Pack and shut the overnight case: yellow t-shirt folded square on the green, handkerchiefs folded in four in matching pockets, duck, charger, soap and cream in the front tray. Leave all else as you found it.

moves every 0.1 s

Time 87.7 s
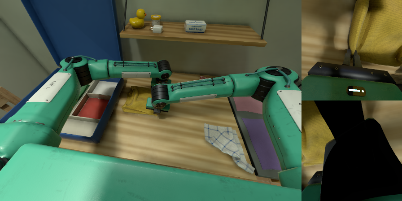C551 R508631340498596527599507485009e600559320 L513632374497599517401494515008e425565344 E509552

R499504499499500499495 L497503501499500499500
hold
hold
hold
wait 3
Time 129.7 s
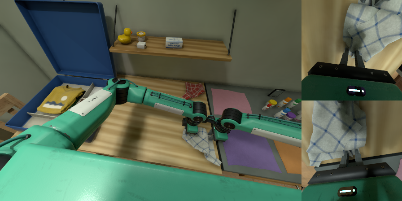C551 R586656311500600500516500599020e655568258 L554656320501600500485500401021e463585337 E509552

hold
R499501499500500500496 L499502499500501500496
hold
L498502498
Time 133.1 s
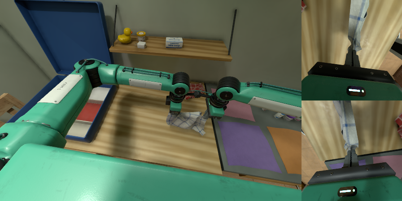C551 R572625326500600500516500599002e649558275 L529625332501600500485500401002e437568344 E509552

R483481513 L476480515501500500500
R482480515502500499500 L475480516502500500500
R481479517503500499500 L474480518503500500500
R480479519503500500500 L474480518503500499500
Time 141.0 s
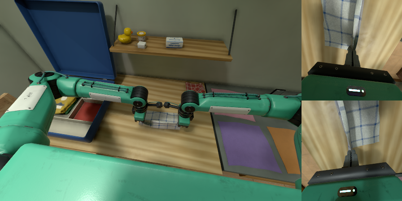C551 R540641324500600501515499599002e628570299 L488641330501600500485500401002e396574333 E509552

R501504512 L501504514
R502505512 L501506513
R502506512 L500507513
R502507511 L500508512
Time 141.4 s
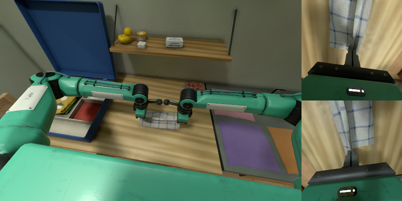C551 R541643329500600500515500599002e627570300 L488644336501600500485500401002e396575333 E509552

R502508510 L500508510
R502509509 L499510509
R501510508 L500511509
R501512508 L500512509
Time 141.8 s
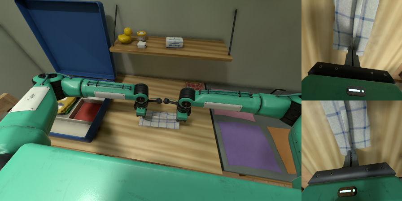C551 R541648334500600500515500599002e626572301 L489648341501600500485500401002e397576333 E509552

R501513508 L500513508
R501512507 L500512507
R502509505 L500509506
R501504502 L500504503
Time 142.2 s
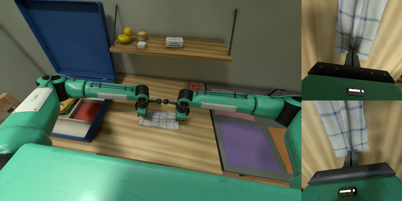C551 R541653337500600500515500599002e624575301 L489653344501600500485500401002e399578333 E509552

R501501500
hold
hold
R500493498506501499500 L499495499507500500500
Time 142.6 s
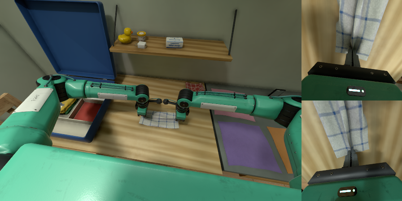C551 R542653337500600502515498599002e624575301 L489653345501600502485502401002e399579333 E509552

R500487496513500498500 L499489497513500499500
R500484495516500497500e506491498 L499485496516500498500
R500486496516500497500 L499486496516500498500
R500490499516500497500 L499490498516499497500e496497499
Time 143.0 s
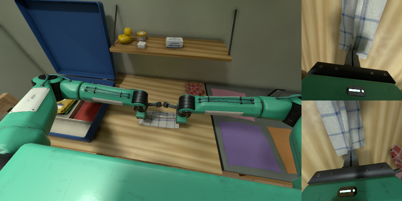C551 R541647336503598522515478596002e627572300 L489648344504598522485522404002e396577332 E509552

R500495500515500497500 L499495499516500497500
R500497500515500497500 L500497500516500498500
R501498501516500498500 L500498501516500498500
R501498501517500498500 L500497502516500498500
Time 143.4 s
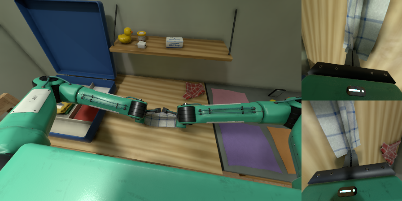C551 R542646337507588546514453587002e627574299 L489646344508588547487547413002e395578331 E509552

R501498501516500497500 L500497502516500498500
R501498501516500497500 L500498501516499498500
R501498502516500497500e495508501 L500498501516499498500
R500498501516500497500 L500499501516500498500
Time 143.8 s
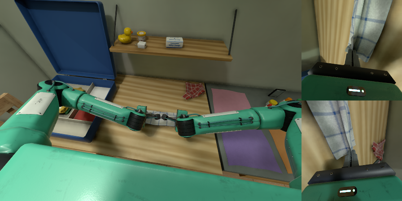C551 R542645338510575566511433574002e626579299 L489646345510575566489567426002e396583330 E509552

R500498501515501498500 L499498501515500498500
R500499500509501499500 L499499500509500499500
hold
L500499500501500500500
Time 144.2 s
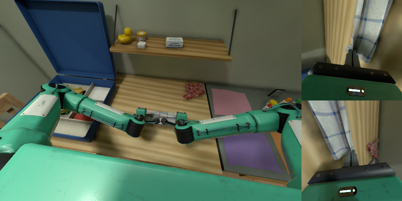C551 R542645338511567573511426566002e624582299 L490645345512567574490575434002e397586329 E509552

hold
L499499499
R501499500
R501501502 L500502501
R501503503 L500505503
R501505504 L500506503e503498502
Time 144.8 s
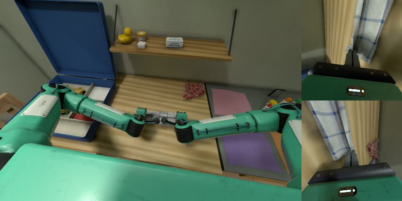C551 R542646339511567573511426566002e624582299 L490646346512567574490575434002e397587329 E509552

R501505504 L500506503e503498502
R501506502 L500506502e502501500
R501506500499500500500 L500507500499500500500
R501507497497500500500 L499507498496500501500
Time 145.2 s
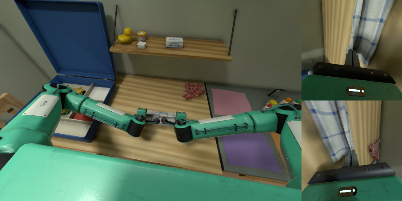C551 R542649341511567573511426567002e624583299 L490650347512567573490574434002e397587329 E509552

R500508495494500501500 L499507496494500501500
R500507494493500501500 L499506495493499501500
R500505495492500501500 L499505495492499502500
R499503496490500502500 L499504496490500502500
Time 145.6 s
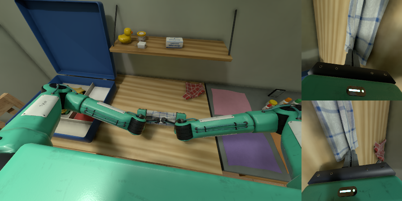C551 R542652339510574566512433574002e624583298 L490653346510574566489567426002e397587329 E509552

R500502497488500502500 L499502497488500502500
R500502498486500502500e502487504 L499501498486500502500
R500502498486500502500 L499501499486500502500
R500501498486500502500 L499501499486500503500
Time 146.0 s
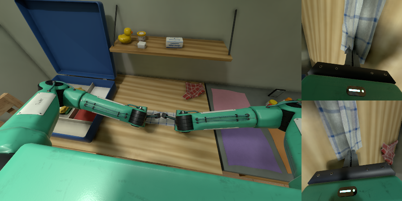C551 R542653338508584553513446583002e625578300 L490653345509584553488554416002e396583330 E509552

R500500498486500502500 L499500499487500503500
R501500498486500502500 L500500498486500502500
R501501499486500502500 L500501498486500502500e502489505
R500500499486500502500 L499500499486500502500
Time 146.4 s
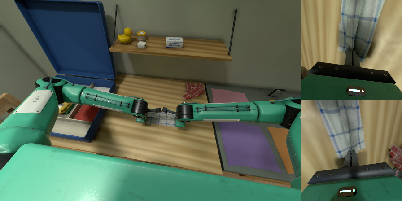C551 R542654338505595532515467593002e626575300 L490654345505594532486533407002e397579332 E509552

R500500498486500502500 L499500498486500502500
R500500498487500502500 L499500498486500503500
R500500498487500502500 L499500499487500503500
R501500499486500502500 L499500499487500502500
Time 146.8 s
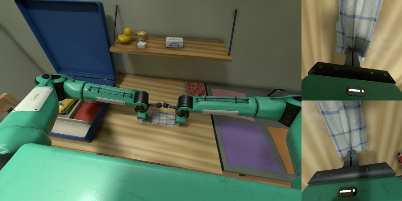C551 R542654338502599513515487598002e625574301 L489654344502599513485513402002e398577333 E509552

R500499499487500502500 L499500499487500502500
R500499499492500501500 L500500499491500501500
hold
R500499498499500500500
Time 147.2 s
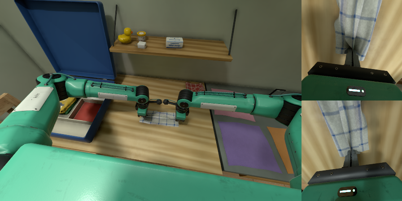C551 R542654338500600501515499599002e624573302 L489654344501600500485500401002e399577333 E509552

hold
hold
hold
R500495496503500499500 L499495496503500500500
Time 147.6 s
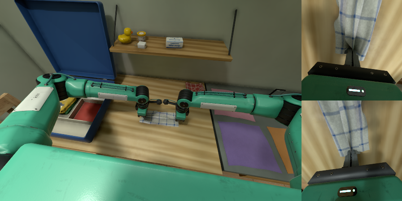C551 R541654337500600501516499599002e624573302 L489654344501600501485501401002e399577334 E509552

R500490493505500499500 L498489493506500500500
R500487491506500499500e504491499 L498486491507500500500
R499486491506500499500 L498487490506500499500
R499487491507500498500 L498488491506500499500
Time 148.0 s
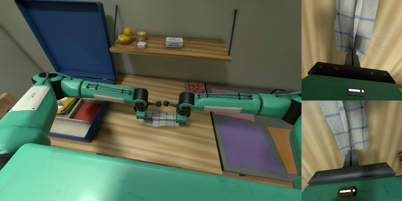C551 R541649334501599510515490598002e626570302 L489649340503599510485511402002e397575333 E509552

R499489490507500498500 L498488491506500500500
R499491489506500499500 L499490490507500500500
R499493489506500499500 L499493489507500499500
R498495487507500499500 L498495487507500499500
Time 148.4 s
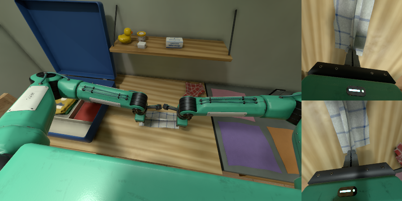C551 R540645330503598520515479597002e627569301 L488646336504598520485521403002e395575333 E509552

R497496486507500499500 L498496486506500499500
R497497485506500499500 L498496485506500499500
R497497485506500499500 L497497484507500499500
R497497485507500499500 L497497484507500499500e501502500
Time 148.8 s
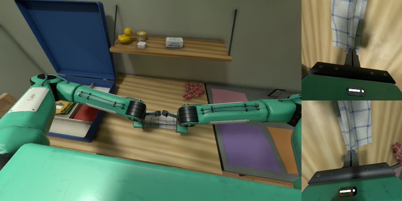C551 R539644324504595530515470594002e627571300 L487644330506595530486530406002e395576332 E509552

R498497485507500498500 L497497484507500500500
R499497485507500498500 L498497485507500500500
R499498485507500499500 L498498486507500499500
R499498487507500499500 L498499488507500499500
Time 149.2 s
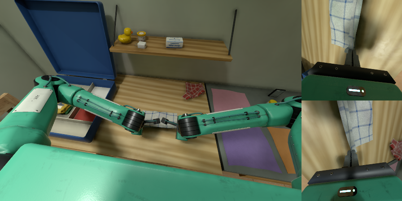C551 R539643318506592540514460591002e626574300 L486643324507592540486540409002e396578332 E509552

R499498490506500498500 L498498490506500499500
R499498494 L499499494504500500500
R500499497501500500500e499498501 L499500498
hold
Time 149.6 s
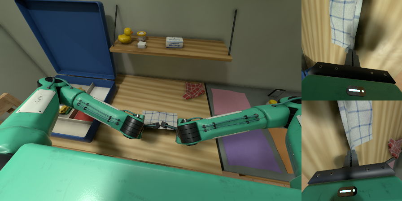C551 R538643316506590543514456589002e625575301 L486643322507590544486544411002e397580332 E509552

hold
hold
hold
hold
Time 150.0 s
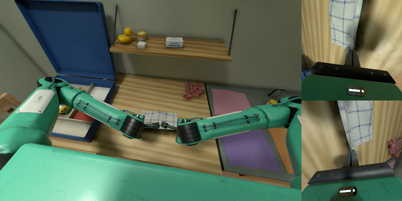C551 R538643316506590543514456589002e625575301 L486643322507590544486544411002e397580332 E509552

hold
hold
hold
R501498505506500499500 L500498505506500499500
